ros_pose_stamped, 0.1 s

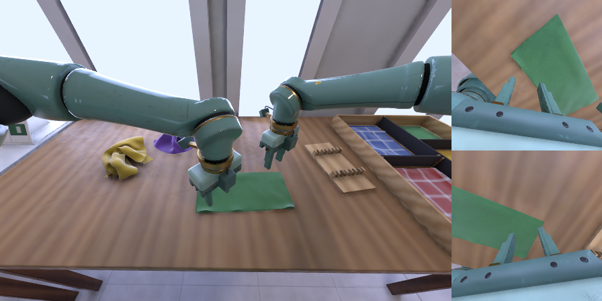R 571 -155 79, -3 -2 -100, 61 -80 0, 46. L 443 22 89, 1 1 -100, 67 -74 0, 46. Base. Head 0 42. Camera 226 0 435, 74 0 -67, 0 -100 0
right_pose: {position: {x: 0.5710, y: -0.1551, z: 0.0790}, orientation: {x: 0.947, y: 0.320, z: -0.020, w: 0.005}}
right_gripper: {position: 0.0463}
left_pose: {position: {x: 0.4427, y: 0.0216, z: 0.0890}, orientation: {x: -0.932, y: -0.361, z: -0.008, w: 0.005}}
left_gripper: {position: 0.0463}
base: {forward: 0.0000, left: 0.0000, turn_left: 0.000}
head: {pan: 0.000, tilt: 0.732}

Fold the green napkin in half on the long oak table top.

right_pose: {position: {x: 0.5756, y: -0.1603, z: 0.0753}, orientation: {x: 0.963, y: 0.270, z: -0.019, w: -0.001}}
left_pose: {position: {x: 0.4434, y: -0.0045, z: 0.0854}, orientation: {x: -0.951, y: -0.308, z: -0.008, w: 0.005}}
head: {pan: 0.002, tilt: 0.733}
